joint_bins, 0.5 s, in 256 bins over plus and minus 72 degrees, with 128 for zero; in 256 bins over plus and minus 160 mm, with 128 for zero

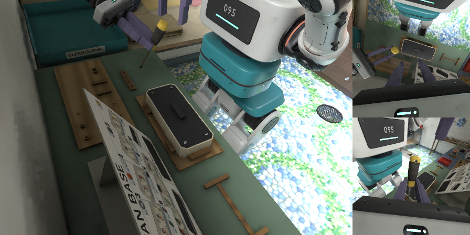R joints 96 53 -91 98 -25 81 98, 353 -88 208, -48 74 -47, 83 55 0, 27. L joints 131 12 -85 81 129 -107 -83, 358 16 340, 0 0 -100, -34 94 0, 50. Torso joints 277. Base. Camera 672 467 583, -42 -52 -74, -83 55 9

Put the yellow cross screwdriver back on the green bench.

135 111 128 116 118 152 118 0 133 151 120 143 131 128 130 100 128 128 128 128
